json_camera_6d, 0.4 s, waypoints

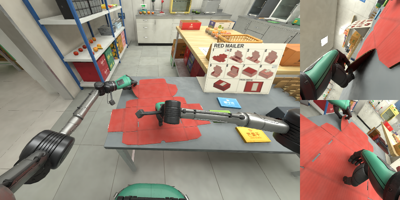R 48 96 524, 1 68 73, -6 -73 68, 54, tips 14 12 124, 21 81 125, 4 81 125, -12 81 122, -28 84 110. L -107 -98 693, 44 3 90, -77 52 36, 0, tips 18 -36 106, 19 -50 107, 7 -45 63, -10 -42 56, -22 -42 51. Base. Head 2 36. Camera 462, -1 -69 -72
{"right": {"position": [0.048, 0.096, 0.524], "rotation": [-0.998, 0.050, -0.039, -0.063, -0.728, 0.683], "gripper": 0.054, "thumb": [0.014, 0.012, 0.124], "index": [0.021, 0.081, 0.125], "middle": [0.004, 0.081, 0.125], "ring": [-0.012, 0.081, 0.122], "little": [-0.028, 0.084, 0.110]}, "left": {"position": [-0.107, -0.098, 0.693], "rotation": [0.455, 0.854, -0.250, -0.775, 0.519, 0.362], "gripper": 0.000, "thumb": [0.018, -0.036, 0.106], "index": [0.019, -0.050, 0.107], "middle": [0.007, -0.045, 0.063], "ring": [-0.010, -0.042, 0.056], "little": [-0.022, -0.042, 0.051]}, "base": [0.000, 0.000, 0.000], "head": [0.028, 0.624]}

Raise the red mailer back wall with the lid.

{"right": {"position": [0.049, 0.104, 0.532], "rotation": [-0.998, 0.052, -0.034, -0.061, -0.730, 0.681], "gripper": 0.052, "thumb": [0.016, 0.014, 0.125], "index": [0.021, 0.081, 0.125], "middle": [0.004, 0.081, 0.125], "ring": [-0.012, 0.081, 0.122], "little": [-0.028, 0.084, 0.110]}, "left": {"position": [-0.106, -0.100, 0.688], "rotation": [0.403, 0.874, -0.273, -0.796, 0.481, 0.367], "gripper": 0.000, "thumb": [0.021, -0.056, 0.093], "index": [0.024, -0.030, 0.091], "middle": [0.007, -0.045, 0.063], "ring": [-0.011, -0.043, 0.056], "little": [-0.021, -0.041, 0.051]}, "base": [0.000, 0.000, 0.000], "head": [0.029, 0.624]}
